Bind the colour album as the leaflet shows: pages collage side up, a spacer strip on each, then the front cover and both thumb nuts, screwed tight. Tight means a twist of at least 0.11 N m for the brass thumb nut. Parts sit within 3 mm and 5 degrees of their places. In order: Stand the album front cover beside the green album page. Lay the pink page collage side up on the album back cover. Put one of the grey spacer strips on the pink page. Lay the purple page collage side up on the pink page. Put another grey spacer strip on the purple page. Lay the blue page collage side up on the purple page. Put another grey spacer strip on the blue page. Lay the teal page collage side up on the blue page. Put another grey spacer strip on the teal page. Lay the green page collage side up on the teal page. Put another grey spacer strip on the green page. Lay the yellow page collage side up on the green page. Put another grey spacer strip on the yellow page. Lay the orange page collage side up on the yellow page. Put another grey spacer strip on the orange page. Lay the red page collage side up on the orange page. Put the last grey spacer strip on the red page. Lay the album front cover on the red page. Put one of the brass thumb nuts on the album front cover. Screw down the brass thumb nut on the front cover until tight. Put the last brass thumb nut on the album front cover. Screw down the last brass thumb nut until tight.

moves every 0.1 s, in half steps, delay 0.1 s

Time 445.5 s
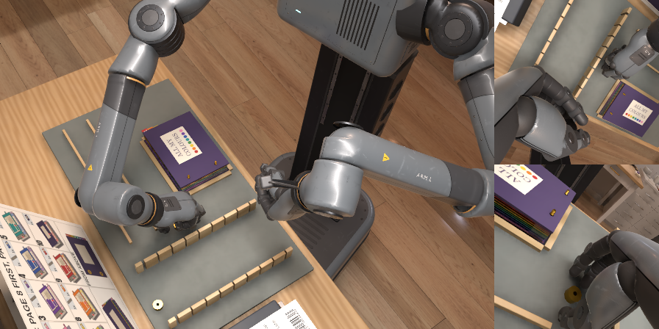C556 R477769392502600501587498549037t517521623i526578625m506571624r487540561e467691454 L519711386470536588505408539005t517464624i524442624m506442624r486442621e623693371

Rt500505499m500497500
Rt500505499i500498499m500497500r500501499
Rt500505499i500498499r500501499
R500502500i500498500m500498500
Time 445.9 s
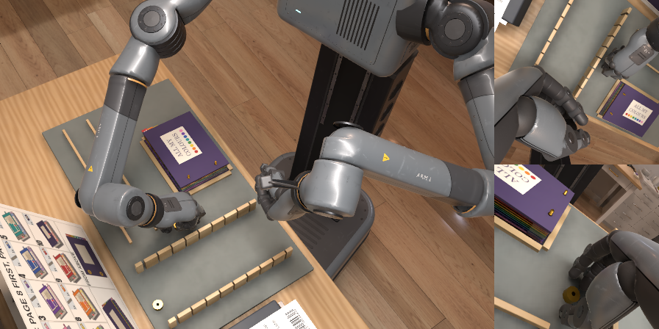C556 R477769392503600502587497549029t517525623i526574624m506568624r487541558e467691454 L519711386470536588505408539005t517464624i524442624m506442624r486442621e623693371

Rt500503500m500499500
Ri500498500
Rt500503500
Rm500498500
Rt500503500i500499500
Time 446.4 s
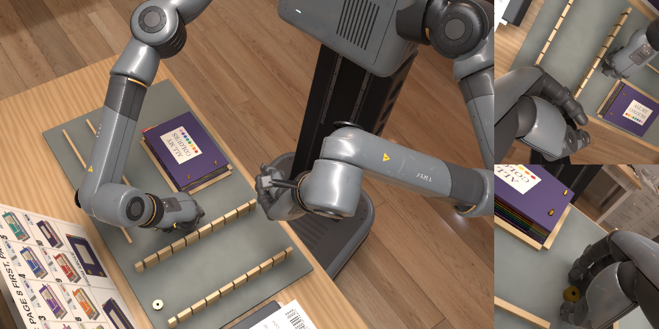C556 R477769392503600502587497549025t517527623i526572624m506566624r487542558e467691453 L519711386470536588505408539005t517464624i524442624m506442624r486442621e623693371

Rt500503500i500498500m500498500
Rt500504500m500498500
Ri500498500
Rt500505499m500498500
Ri500498500m500498500
Rt500505499
Rm500499500
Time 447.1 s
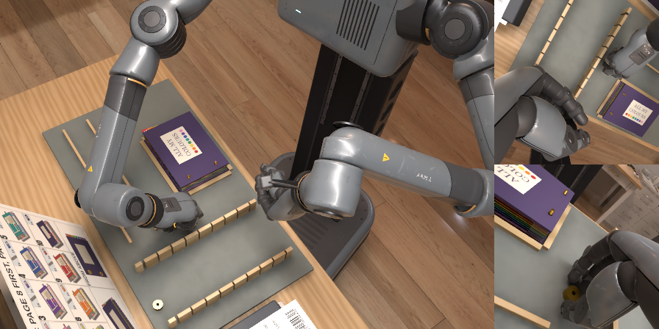C556 R477769392502600502587497549019t517530623i525568624m506562624r487542558e467691453 L519711386470536588505408539005t517464624i524442624m506442624r486442621e623693371

Rt500504499i500499500m500499500
Ri500499500m500499500
Ri500499500m500499500
Rt500503500
Ri500499500m500499500
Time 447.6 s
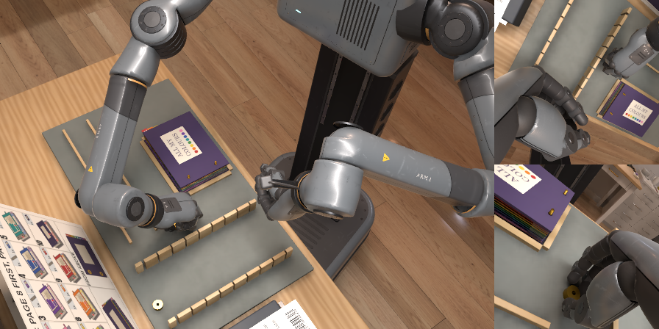C556 R477770392503600502587497549015t517532622i525567624m506561624r487542558e467691453 L519711386470536588505408539005t517464624i524442624m506442624r486442621e623693371

Rt500503500
Ri500499500m500499500
Rt500504499i500499500m500498500
Ri500499500
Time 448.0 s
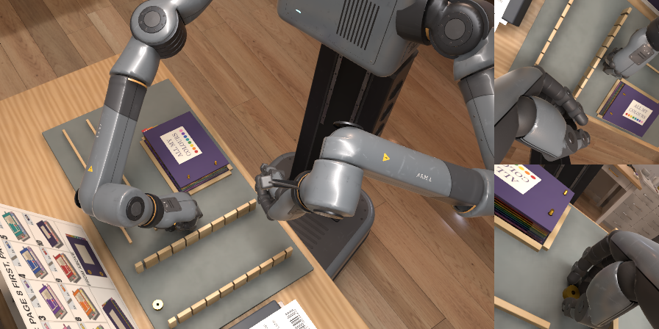C556 R477769392503600502587497549014t517532623i525566624m506560624r487542558e467691453 L519711386470536588505408539005t517464624i524442624m506442624r486442621e623693371

Ri500499500
Ri500499500
Rt500503500i500499500m500499500
hold
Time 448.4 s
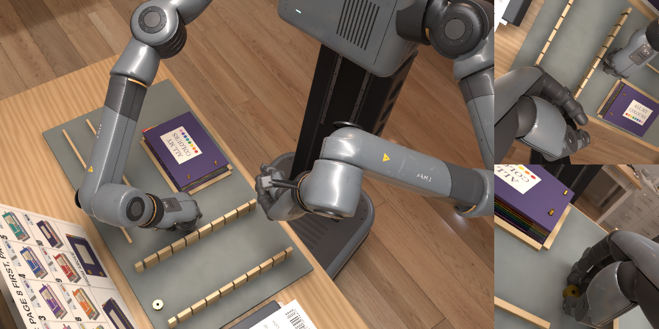C556 R477770392503600502587497549011t517535622i525565624m506558624r487542558e467691453 L519711386470536588505408539005t517464624i524442624m506442624r486442621e623693371

Rt500503500i500499500
Ri500498500m500498500
hold
R499500502t500504499
